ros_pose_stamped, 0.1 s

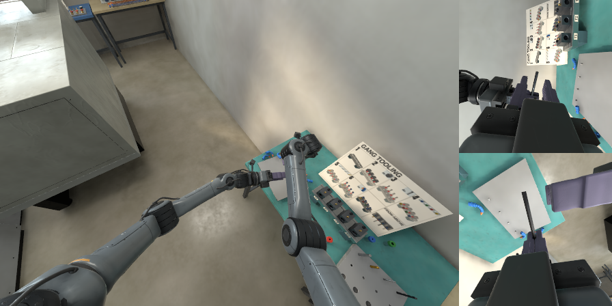R 647 -170 1093, 11 13 -98, -37 92 8, 5. L 564 -159 1095, 38 -92 -8, 12 14 -98, 34. Base. Head 15 60. Camera 225 17 1795, 49 13 -86, 26 -97 0
right_pose: {position: {x: 0.6466, y: -0.1700, z: 1.0931}, orientation: {x: -0.186, y: 0.979, z: 0.056, w: 0.068}}
right_gripper: {position: 0.0053}
left_pose: {position: {x: 0.5635, y: -0.1586, z: 1.0955}, orientation: {x: -0.084, y: 0.731, z: -0.652, w: 0.183}}
left_gripper: {position: 0.0335}
base: {forward: 0.0000, left: 0.0000, turn_left: 0.000}
head: {pan: 0.260, tilt: 1.039}

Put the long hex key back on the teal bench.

right_pose: {position: {x: 0.6466, y: -0.1706, z: 1.0933}, orientation: {x: -0.185, y: 0.979, z: 0.056, w: 0.068}}
right_gripper: {position: 0.0000}
left_pose: {position: {x: 0.5643, y: -0.1613, z: 1.0949}, orientation: {x: -0.085, y: 0.732, z: -0.651, w: 0.182}}
base: {forward: -0.0001, left: -0.0001, turn_left: 0.000}
